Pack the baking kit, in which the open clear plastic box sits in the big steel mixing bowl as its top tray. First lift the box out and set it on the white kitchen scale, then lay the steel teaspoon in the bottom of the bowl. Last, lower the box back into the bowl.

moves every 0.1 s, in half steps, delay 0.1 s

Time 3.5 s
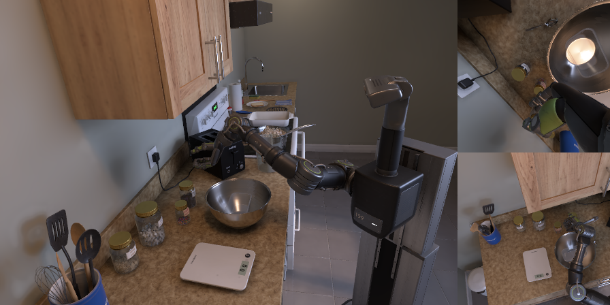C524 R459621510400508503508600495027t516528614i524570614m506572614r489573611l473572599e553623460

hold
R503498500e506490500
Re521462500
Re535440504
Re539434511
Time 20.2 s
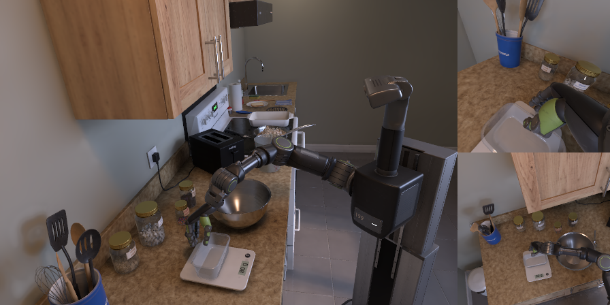C524 R464661438507588454402515514026t516529613i525571614m507571614r489572611l472573599e542622513

R514452519e510488515
R508474509
hold
R503498500
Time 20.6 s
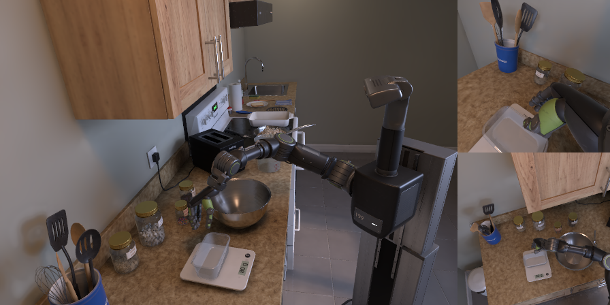C524 R467650442507588454402515514026t516529613i525571614m507571614r489572611l472573599e544620517

hold
R503498500
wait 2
Rt500497501i499504500m500497498r499499500
Rt500488501i497514499m499485489r499488495l500495500
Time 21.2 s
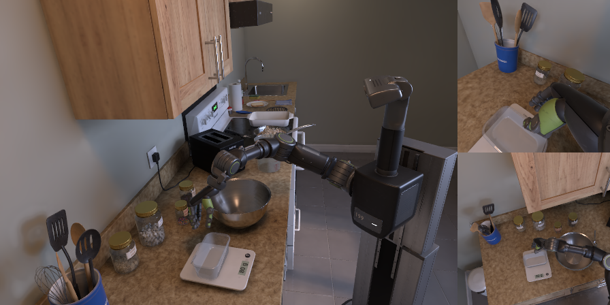C524 R467650443507588454402515514027t516528613i525572614m507571614r489572611l472573599e544620517

Rt500477501i497523497m499481474r498475479l502479494
Rt500473499i494525495m500484464r499476464l503470478
Rt500479499r499486461l501477463
Ri495512497m501498485r500498474l500492468
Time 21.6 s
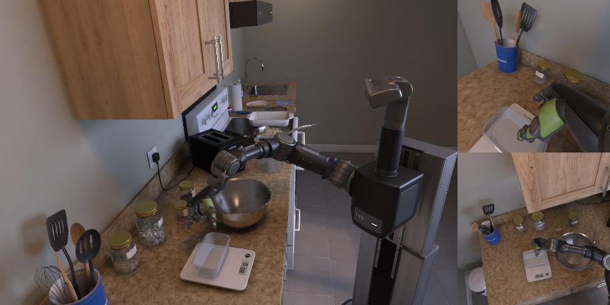C524 R467650443507588454402515514053t516503614i519593611m506550579r487545577l475542578e544620517

Rm500499494r501501490l499502481
Rm500499496r501501495l500501494
Rm500500496l500501497
Rt500502500i500497501
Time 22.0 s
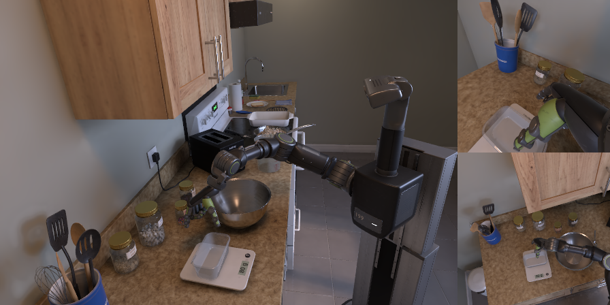C524 R467650443507588454402515514061t516498614i517600609m506549573r488546565l474543560e544620517

R505496509504498505500t500508500i500489497
R508494525508496509500t500511496i502482488l500500499
R512488548513492515500t500510494i502486488
R515484566518488521500t502510488i502491491
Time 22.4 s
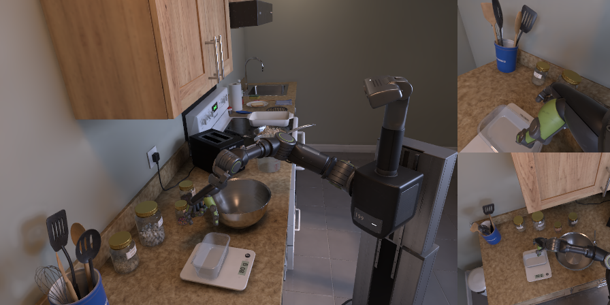C524 R467649448503591459401508512041t516509611i519582600m506550570r488546564l474544558e545620521

R519482576521488524500t502512486i501491497
R518484579522488526500t502511490i501495500
R520484578525486526500t501510494i501495500
R518484579525486526500t500510498i500496500
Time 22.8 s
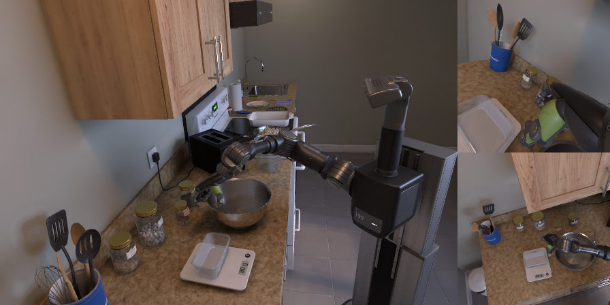C524 R470647462490595471400491504026t518520599i520575598m506550570r488546564l474544558e550623532

R518484579525486526500t500502499i500498500
R518486582524486524500t501503499i501495499m500500499r500500498l500500499
R519488586525486523500t500499500i500499500m500500501r499500500l500500501
R519490592527484522500t500503500i500499500l500500501
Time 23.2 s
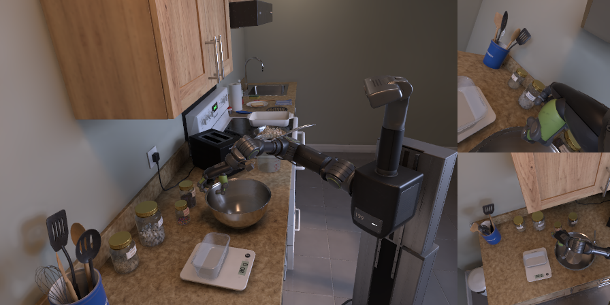C524 R474643482473595487405471489018t519526597i521570597m506550570r488546563l474544558e558639546

R519490598527484519500t500501500i500499500m500500501r500500501e537580531
R520492602526484515500t501505498i501494498m500500498r500500499l500500498e538572523
R521496606525484510500t500502500i500501500m500500499r501500500l500500499e538560517
R519498605525484507500i500502501
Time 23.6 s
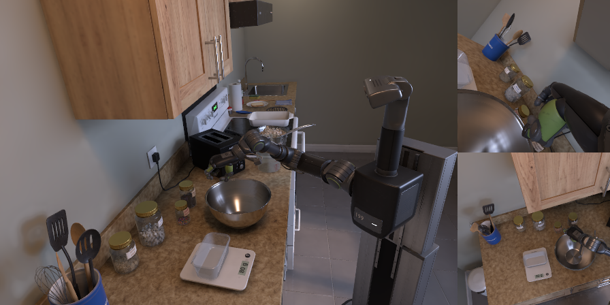C524 R477642503462593500411464472013t519530596i521568596m506550570r488546563l474544557e566654551

R518504606524484500500m500500501r500500501l500500501
R518508606523484493500e526520509
R518510606521486487500
R517514605521486484500
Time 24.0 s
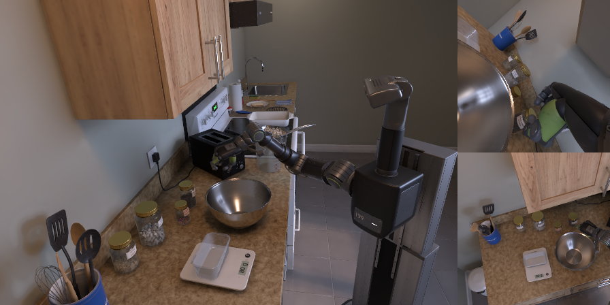C524 R481644526464593510414472457015t519530597i521571598m506550571r488546564l474544558e572660553

R514524596520488483500
R513538589516488481500
R511556570510490481500
R506570550506494482500
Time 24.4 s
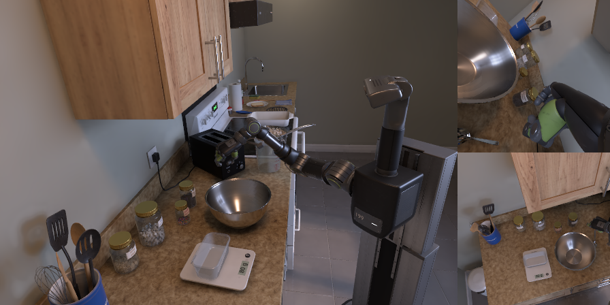C524 R484651545474595517416487447015t519530597i521571598m506550571r488546564l474544558e573660553

R504580529501498483500
R502584514497500484500
R501588510495500485500
R501586507495500485500e510520496
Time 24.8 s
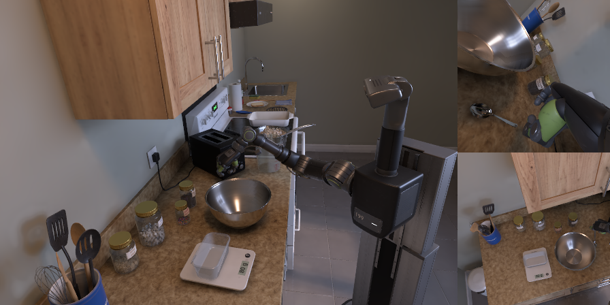C524 R484669550485598516416496446015t519530597i521571598m506550571r488546564l474544558e576664554

R501570504495500488500
R500548500496500493500
R500524500
R502508499
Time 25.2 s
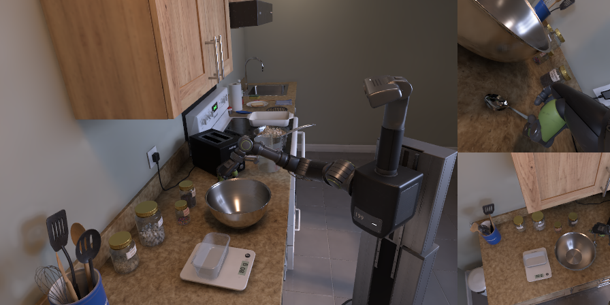C524 R484680551492599513416500446015t519530597i521571598m506550571r488546564l474544558e577666553

hold
hold
R502508499500502500500
R502520499500504500500
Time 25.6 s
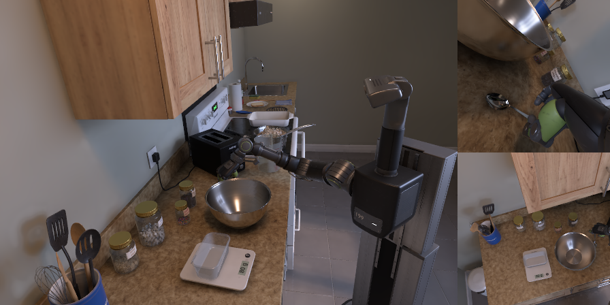C524 R484681551492599513416500446015t519530597i521571598m506550571r488546564l474544558e578666553

R500532500500506500500
R500538500500508500500
R500536500
R502528499
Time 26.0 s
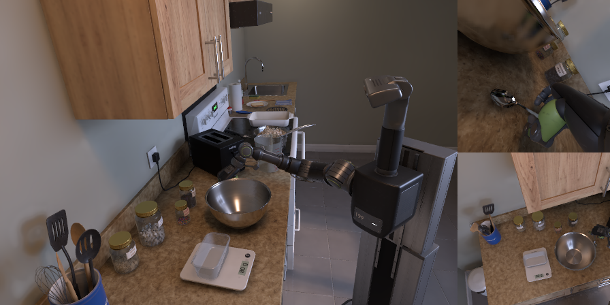C524 R484688551492599513413500450015t519530597i521571598m506550571r488546564l474544558e580668553

R502518499
R502510499
R502508499
hold
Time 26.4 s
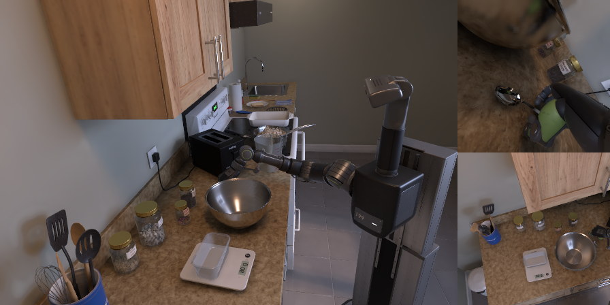C524 R484691551492599513413499450015t518530597i521571597m506550571r488546564l474544558e581669553

hold
R502506499
R502504499t500502501i500497500
Rt500505501i500495500
hold
Ri501495499
Rt500502500i501495499
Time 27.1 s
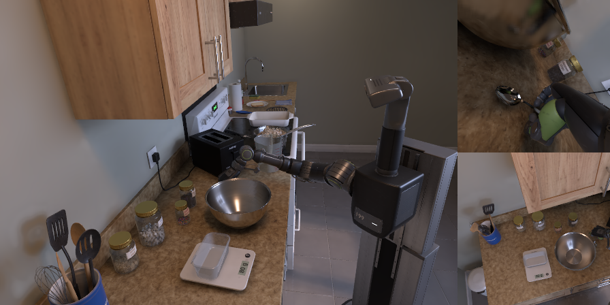C524 R485691551492599513413500450008t518534597i521566597m506550571r488546564l474544558e581669553

Ri501495499
R499502498t500501500i500496499
R499502498500502500500t500502501i500496499
Rt500502501i500496499e497506497
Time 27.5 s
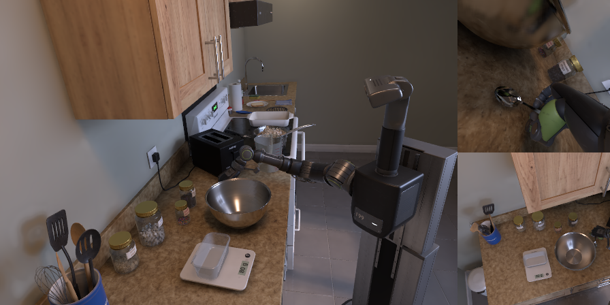C524 R485691551492599513413500450003t518536596i522561596m506550571r488546564l474544558e581669553

Rt500502501i501496499
Rt500503501
Rt500499500i500499500
Rt501502499i500498499m500500499r500500498l500500499
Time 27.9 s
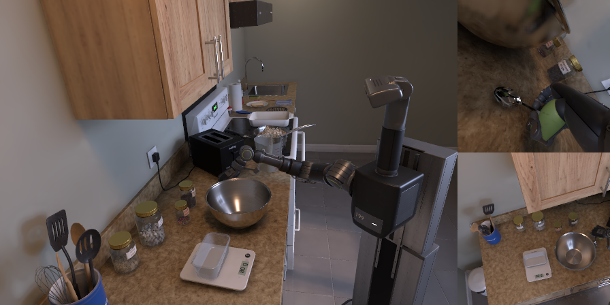C524 R485691551492599513413500451000t518538597i522558596m506550571r488546564l474544558e581670553

Rt501504498i500496498m500500497l501500498
Rt501505498i501496498r500500497
R502498499t501506498i501496498m500500497l501500498
R502494499i501496498m500500497r500500498l501500498
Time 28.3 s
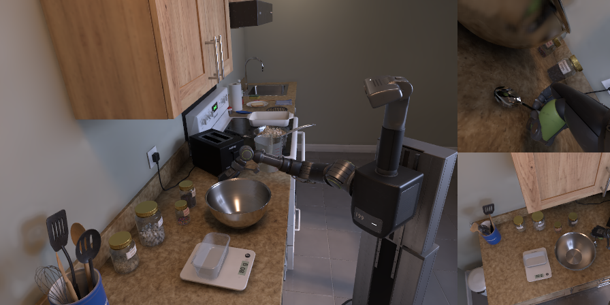C524 R484691551492599513413500451000t518539596i523557595m506550568r488546561l475544556e581670553

R500486497i501495498r500500498
R500476497m500500497r500500498l500500498
R500462497r500500498l500500498
R502456499t501502500i500498499m500500498r500500498
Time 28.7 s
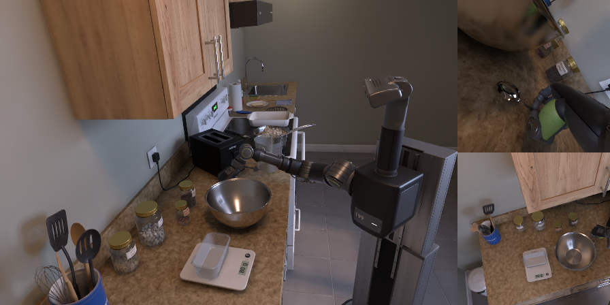C524 R484687551492599513413500451000t518540596i523556595m506550564r488546559l475544554e580668553

R500458497t501501500i499499499
R500468497r500501499l500501500
R500480497t501503499i500498498l499501500
Rm500500501r500501500
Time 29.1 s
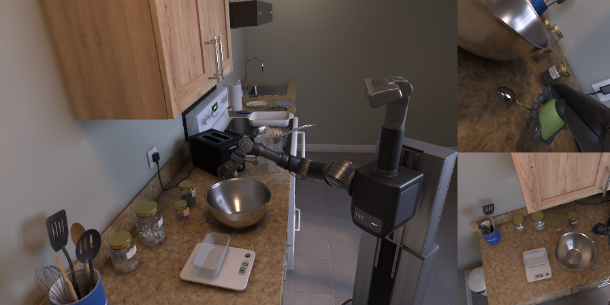C524 R484680551492599513413500451000t519540596i522556595m507550563r488547558l475544553e578666554

hold
hold
R500482503503498503500
R501460507502496509500
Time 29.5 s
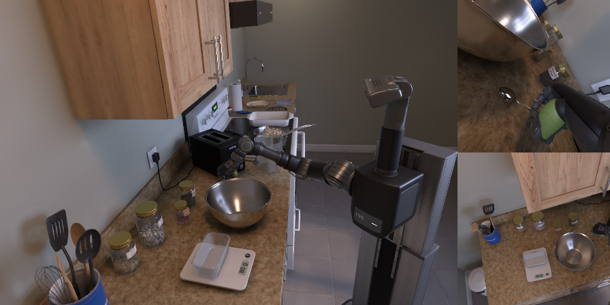C524 R484680551492599513413500451000t519540596i522556595m507550564r488547558l474545553e578666554

R502430511505494515500e490494498
R502408511506492519500e485490497
R501394510507490523500
R503394500506490522500
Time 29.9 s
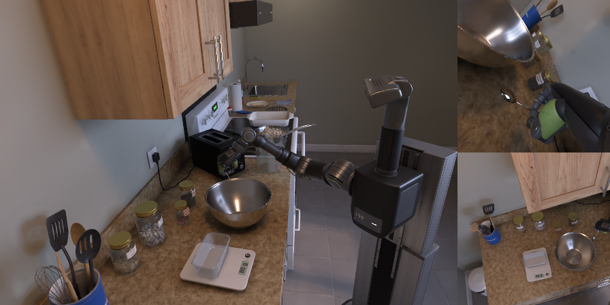C524 R484662554478596516417490445000t519541597i522556595m507550564r488547558l474545553e575663553

R506400482506488519500i500498499
R508412461503486516500
R513438433501484507500
R516462409497484500500
